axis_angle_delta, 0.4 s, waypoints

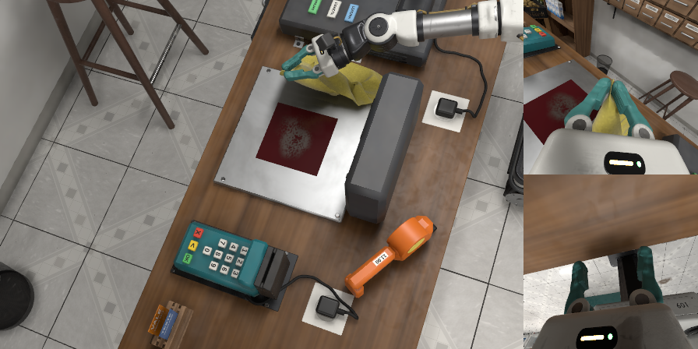R 400 46 53, 0 0 -100, 0 -100 0, 72. L 771 461 151, 80 55 -24, 56 -83 0, 2. Camera 437 1037 1256, 26 -29 -92, -92 -36 -14

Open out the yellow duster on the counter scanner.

right position: 0.0 0.0 0.0; rotation: 0.70 -0.72 0.02 0.1
left position: -1.1 1.7 -1.0; rotation: -0.08 0.20 0.98 5.3; gripper: 0.1
